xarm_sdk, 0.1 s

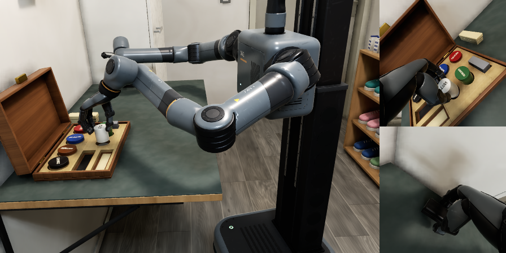R 522 -662 835, 0 0 -100, -27 -96 0, 54, tips 17 12 124, 27 82 125, 6 82 125, -16 82 121. L 632 -4 874, 0 0 -100, -92 40 0, 35, tips 17 -21 124, 26 -74 125, 6 -72 124, -14 -67 121. Base. Camera 535 991 1296, -18 -89 -41, -98 21 -4
right.set_servo_cartesian([522.4, -662.0, 834.8, 179.9, 0.0, -15.5])
right.set_gripper_position(475)
right.move_thumb(16.7, 11.9, 123.8)
right.move_index(26.8, 82.1, 125.0)
right.move_middle(5.6, 82.1, 124.8)
right.move_ring(-15.8, 82.3, 120.6)
left.set_servo_cartesian([632.4, -3.9, 874.3, 179.8, 0.1, -113.6])
left.set_gripper_position(311)
left.move_thumb(16.6, -21.4, 123.5)
left.move_index(26.0, -74.0, 125.0)
left.move_middle(5.6, -72.0, 124.3)
left.move_ring(-14.4, -67.4, 121.3)
base.move(0.0, 0.0, 0.0)

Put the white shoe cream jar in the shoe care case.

right.set_servo_cartesian([522.3, -662.0, 834.8, 179.9, 0.0, -15.5])
right.set_gripper_position(477)
right.move_thumb(16.6, 11.6, 123.8)
right.move_index(27.0, 81.3, 124.6)
right.move_middle(5.6, 81.5, 124.3)
right.move_ring(-15.9, 82.1, 120.6)
left.set_servo_cartesian([632.5, -4.1, 874.0, 179.9, 0.1, -113.6])
left.set_gripper_position(174)
left.move_thumb(18.6, -28.9, 122.5)
left.move_index(25.0, -67.5, 124.0)
left.move_middle(5.6, -70.0, 123.5)
left.move_ring(-14.5, -67.3, 121.3)
